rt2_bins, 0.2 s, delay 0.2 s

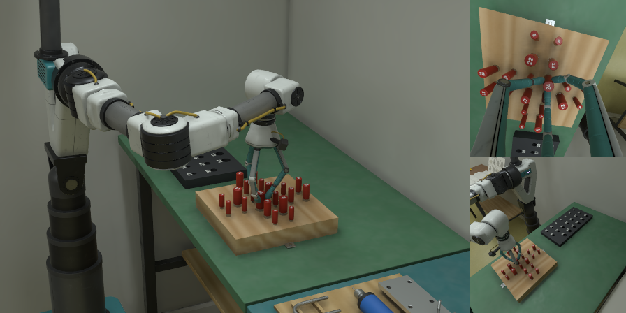R 413 -416 942, -2 -1 -100, -95 33 2, 18, tips 0 -14 198, 13 8 198, -14 8 199. Base. Camera -356 -1986 1819, 37 84 -40, 91 -41 0

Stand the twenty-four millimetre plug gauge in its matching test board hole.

0 128 128 128 128 128 128 247 128 120 131 144 135 135 112 135 135 128 128 128
